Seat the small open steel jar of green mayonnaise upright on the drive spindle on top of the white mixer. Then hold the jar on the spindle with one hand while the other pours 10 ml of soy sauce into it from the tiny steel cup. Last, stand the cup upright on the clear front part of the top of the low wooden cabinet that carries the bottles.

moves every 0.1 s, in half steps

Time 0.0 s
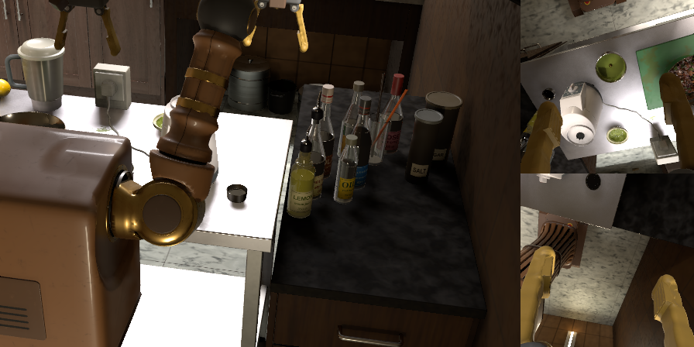C531 R515632592500600500599500488100e491591516 L420638587500600500401500512100e374587522

R497500493 L498500494
L499498496
L499500496499498498500
R500500494 L497504497498494494500
L494506496496490491500
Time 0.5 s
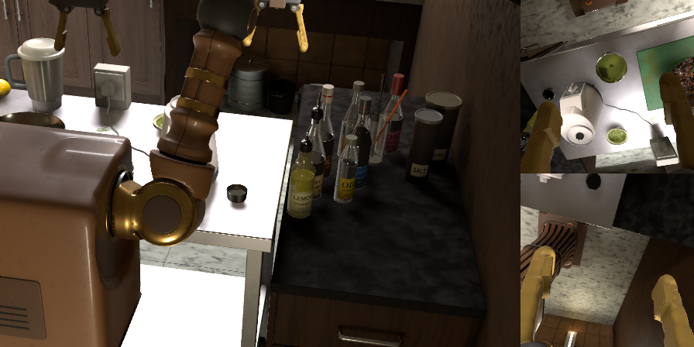C531 R515631592500600500599500488100e491591516 L420638588501600499401501510100e374587522

L492512497495486487500
L492518497493482483500
L490522497490478480500
L488528496488474477500
L488534496487470473500
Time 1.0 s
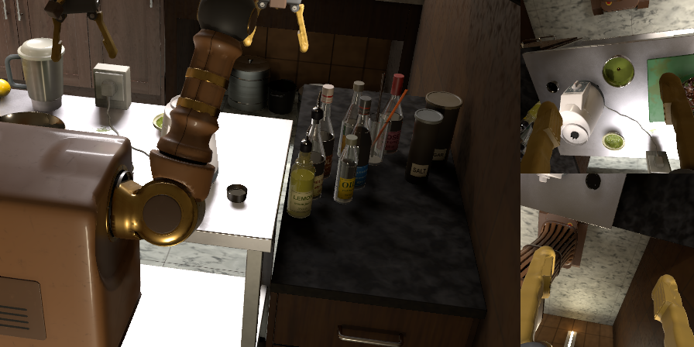C531 R515631592500600500599500488100e491591516 L418643588514599494401514496100e368586523

L488538496486468471500
L488542496486466471500
L488544498486466471500
L490548502486466471500
L490550502486468471500
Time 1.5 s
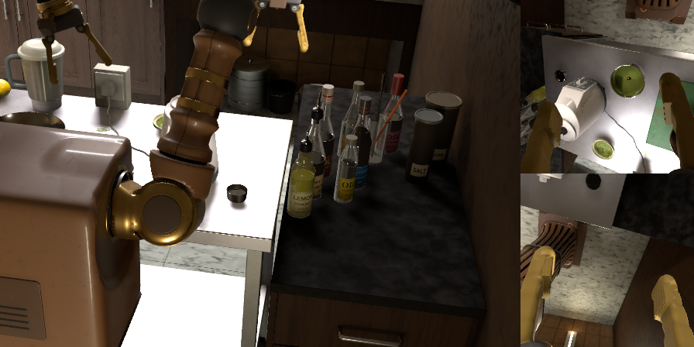C531 R515631592500600500599500488100e491591516 L416651588533594491408530473100e358585525

L491554504486468471500
L490556502486466471500
L489558500486466471500
L490558497486466469500
L492560497486466469500
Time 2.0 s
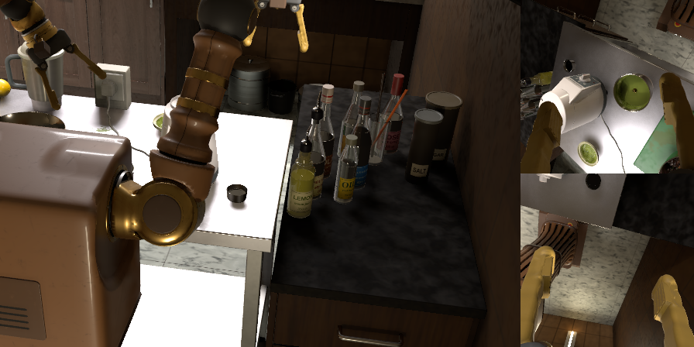C531 R515631592500600500599500488100e491591516 L415664589556583492427544448100e347588529

L492562497486466471500
L493564499486466471500
L494566500486468471500
L494566500488468470500
L494566500488466470500
